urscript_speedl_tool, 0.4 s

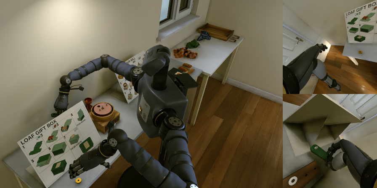R -428 1014 1053, -12 99 0, -2 0 -100, 23, tips 15 26 124, 23 63 125, 6 64 125, -10 43 56, -22 42 51. L -149 816 534, 0 100 0, 99 0 16, 96, tips 15 28 114, 21 -121 114, 4 -122 115, -13 -122 112, -29 -118 91. Base. Camera 1954, 4 61 79, 100 -7 0

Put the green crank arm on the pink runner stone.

speedl(in_tool([0.120, -0.135, -0.118, -0.06, 0.01, -0.45]), a=5) # right
rq_move(234) # right
set_thumb([0.000, 0.000, 0.000]) # right
set_index([0.000, 0.000, 0.000]) # right
set_middle([0.000, 0.000, 0.000]) # right
set_ring([0.000, 0.000, 0.000]) # right
set_little([0.000, 0.000, 0.000]) # right
speedl(in_tool([0.000, 0.000, 0.000, 0.00, 0.00, 0.00]), a=5) # left
rq_move(0) # left
set_thumb([0.000, 0.000, 0.000]) # left
set_index([0.000, 0.000, 0.000]) # left
set_middle([0.000, 0.000, 0.000]) # left
set_ring([0.000, 0.000, 0.000]) # left
set_little([0.000, 0.000, 0.000]) # left
set_base([0.000, 0.000, 0.000])
